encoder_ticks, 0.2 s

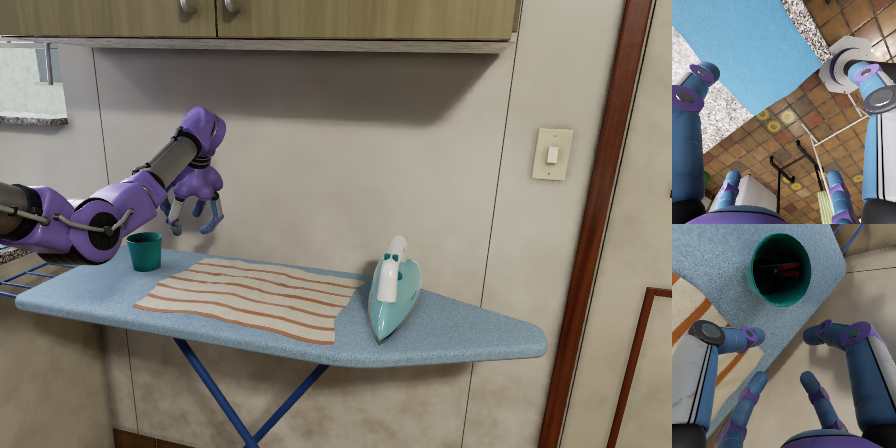R joints 51 12 61 69 -118 44, 801 -297 996, 29 33 -90, 95 -14 26, 71, tips 0 -45 179, 45 0 179, 0 46 179, -46 0 179. L joints -1 137 118 -70 81 -93, 444 406 1199, 0 0 -100, 0 -100 0, 195, tips 0 110 179, 110 0 179, 0 -110 179, -110 0 179. Camera -268 -806 1345, 95 11 -30, 13 -99 3
2632,2187,2737,2834,703,2550,71,0,-45,179,45,0,179,0,46,179,-46,0,179,2032,3610,3388,1252,2973,985,195,0,110,179,110,0,179,0,-110,179,-110,0,179

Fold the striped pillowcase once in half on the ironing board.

2647,2174,2710,2769,715,2443,72,0,-45,179,46,0,179,0,45,179,-46,0,179,2032,3609,3388,1251,2973,985,195,0,110,179,110,0,179,0,-110,179,-110,0,179
